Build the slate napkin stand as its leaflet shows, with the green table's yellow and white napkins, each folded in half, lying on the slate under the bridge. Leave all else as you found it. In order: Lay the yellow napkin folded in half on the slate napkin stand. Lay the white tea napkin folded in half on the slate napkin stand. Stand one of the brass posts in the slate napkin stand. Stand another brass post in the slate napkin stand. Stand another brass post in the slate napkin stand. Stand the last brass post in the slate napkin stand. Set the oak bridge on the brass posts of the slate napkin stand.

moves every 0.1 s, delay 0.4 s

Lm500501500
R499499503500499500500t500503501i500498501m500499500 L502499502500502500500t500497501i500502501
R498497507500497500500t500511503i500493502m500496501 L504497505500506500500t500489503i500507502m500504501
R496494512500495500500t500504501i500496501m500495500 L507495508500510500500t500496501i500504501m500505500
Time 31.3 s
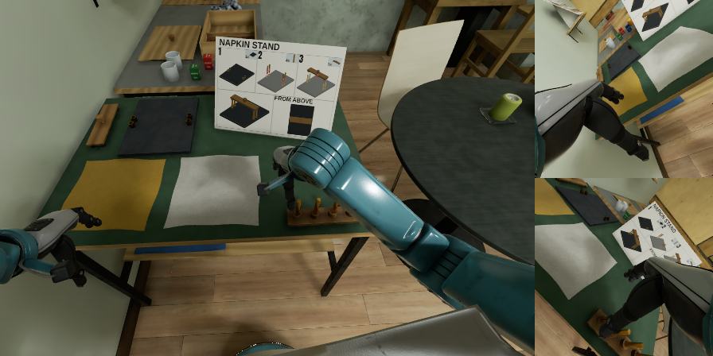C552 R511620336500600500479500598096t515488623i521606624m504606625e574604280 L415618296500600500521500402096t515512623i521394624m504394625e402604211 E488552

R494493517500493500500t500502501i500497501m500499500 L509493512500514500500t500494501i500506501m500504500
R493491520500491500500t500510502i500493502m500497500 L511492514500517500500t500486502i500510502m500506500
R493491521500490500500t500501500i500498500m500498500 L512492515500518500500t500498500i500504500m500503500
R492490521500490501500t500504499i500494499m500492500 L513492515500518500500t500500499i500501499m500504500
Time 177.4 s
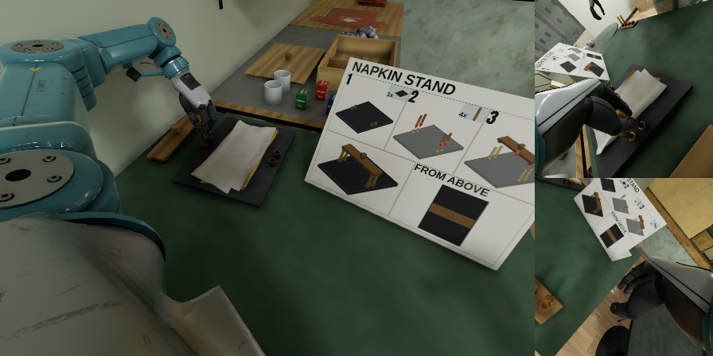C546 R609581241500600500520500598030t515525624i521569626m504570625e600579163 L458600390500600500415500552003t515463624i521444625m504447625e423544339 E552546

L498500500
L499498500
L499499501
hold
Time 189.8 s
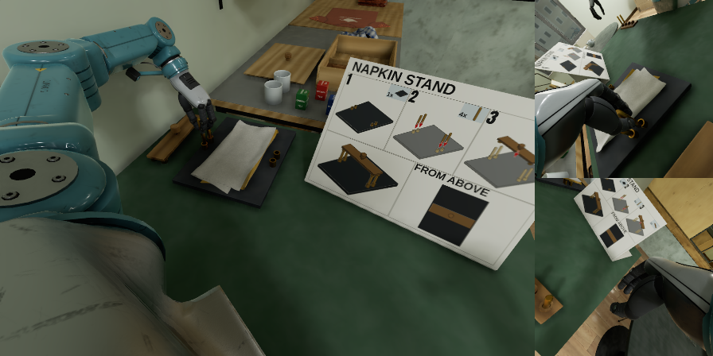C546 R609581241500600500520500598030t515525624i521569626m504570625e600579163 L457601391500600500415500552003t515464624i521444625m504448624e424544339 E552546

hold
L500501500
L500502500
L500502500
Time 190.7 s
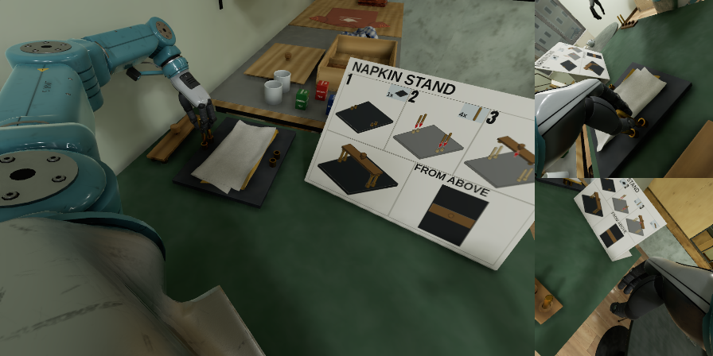C546 R609581241500600500520500598030t515525624i521569626m504570625e600579163 L457601391500600500415500552003t515464624i521444625m504448624e425544340 E552546

L500499499
L500498498t501491497m501500500
L500499499
L500501500
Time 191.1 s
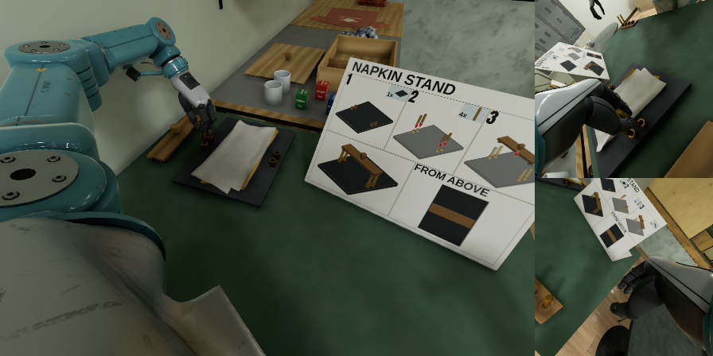C546 R609581241500600500520500598030t515525624i521569626m504570625e600579163 L457601391500600500415500552003t515464624i521444625m504448624e424544339 E552546

hold
L500502500
hold
hold
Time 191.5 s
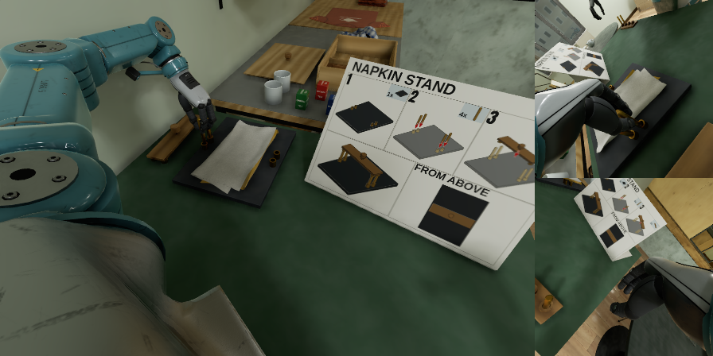C546 R609581241500600500520500598030t515525624i521569626m504570625e600579163 L457600390500600500415500552003t515463624i521444625m505447625e424544339 E552546

L500501501
L500500501
L498500500
L499500500
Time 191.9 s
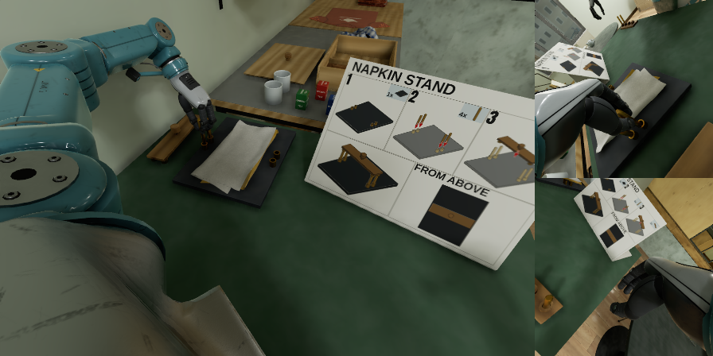C546 R609581241500600500520500598030t515525624i521569626m504570625e600579163 L457601390500600500415500552003t515463624i521444625m505447625e424544339 E552546

L499498501
L499499501
hold
L500501500
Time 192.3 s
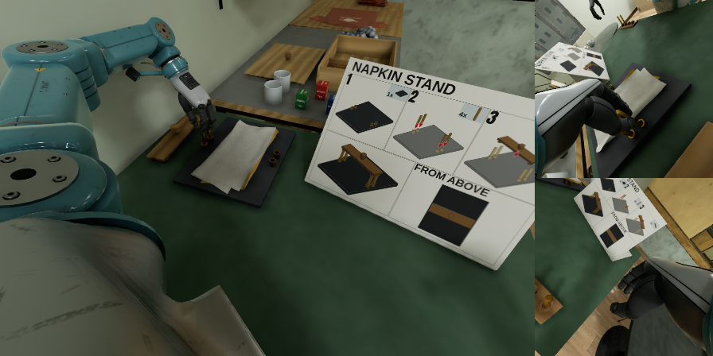C546 R609581241500600500520500598030t515525624i521569626m504570625e600579163 L456601391500600500415500552003t515463624i521444625m505447625e424544339 E552546

L500502500
L500502500
L500502500
hold
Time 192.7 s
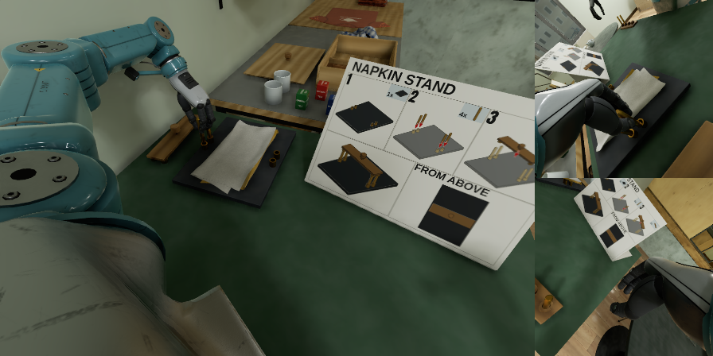C546 R609581241500600500520500598030t515525624i521569626m504570625e600579163 L456600391500600500415500552003t515463624i521444625m505447625e424544339 E552546

L500500501
L500500502
L501500501
L501499501
L501499501
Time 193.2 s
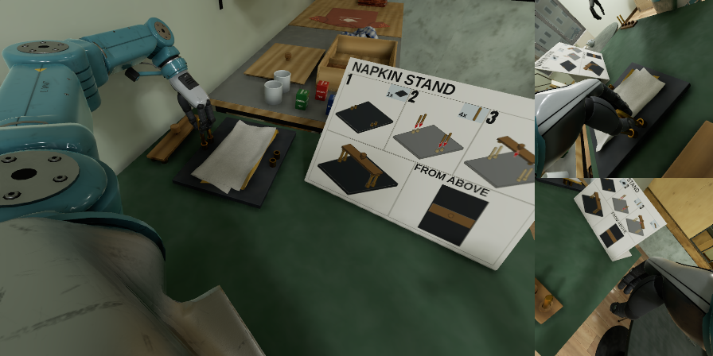C546 R609581241500600500520500598030t515525624i521569626m504570625e600579163 L456601391500600500415500552003t515463624i521444625m505447624e424544339 E552546

Lm499502499
L500501500
hold
L499502500
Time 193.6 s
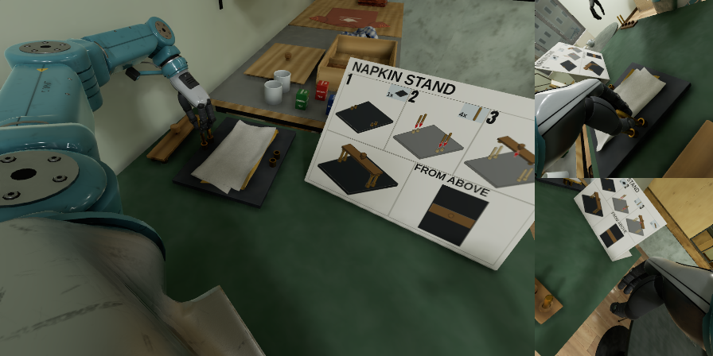C546 R609581241500600500520500598030t515525624i521569626m504570625e600579163 L456600391500600500415500552003t515463624i521444625m505447625e425544340 E552546

hold
hold
L500501499
L501500500
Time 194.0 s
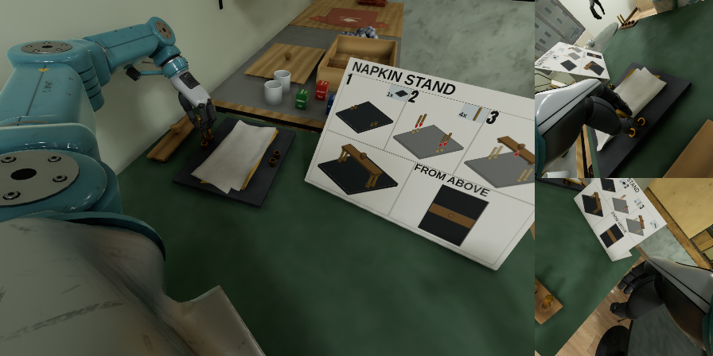C546 R609581241500600500520500598030t515525624i521569626m504570625e600579163 L457601391500600500415500552003t515463624i521444625m504448624e425545340 E552546

L502500501
L501499500
L501498499
L501499499
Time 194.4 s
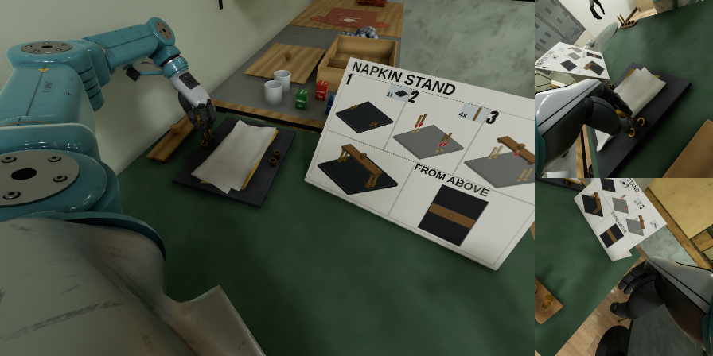C546 R609581241500600500520500598030t515525624i521569626m504570625e600579163 L456601391500600500415500552003t515463624i521444625m504448624e425545340 E552546

L501501499
hold
L500501500
L500502500
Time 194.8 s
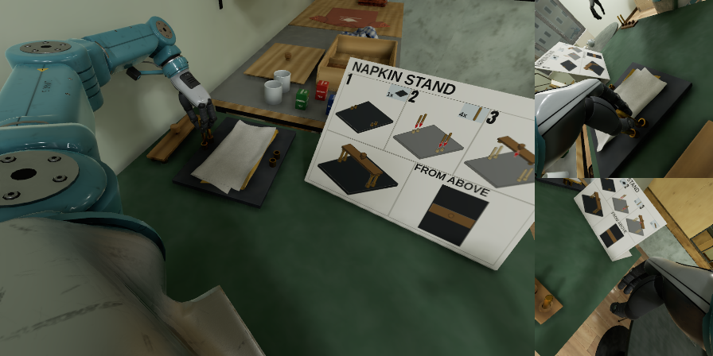C546 R609581241500600500520500598030t515525624i521569626m504570625e600579163 L457600391500600500415500552003t515463624i521444625m504448624e425544339 E552546

hold
L500502501
hold
L500500499
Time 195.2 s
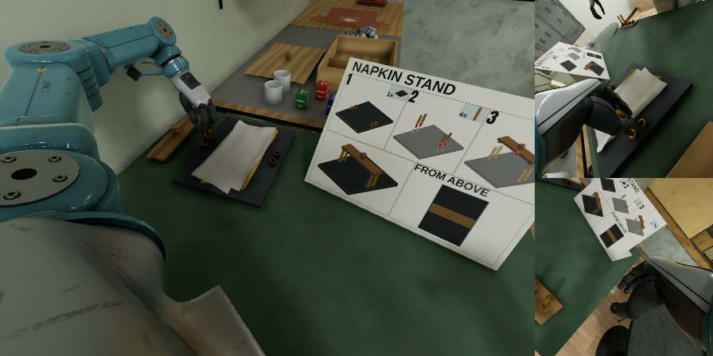C546 R609581241500600500520500598030t515525624i521569626m504570625e600579163 L457601391500600500415500552003t515463624i521444625m504448624e425544339 E552546

hold
L500500499
L500499499
L499499499
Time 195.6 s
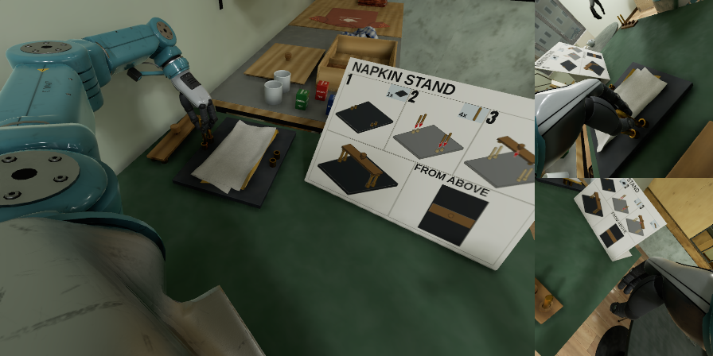C546 R609581241500600500520500598030t515525624i521569626m504570625e600579163 L457601391500600500415500552003t515463624i521444625m504448624e425545340 E552546

L500500499
L500501500
L500502500
hold
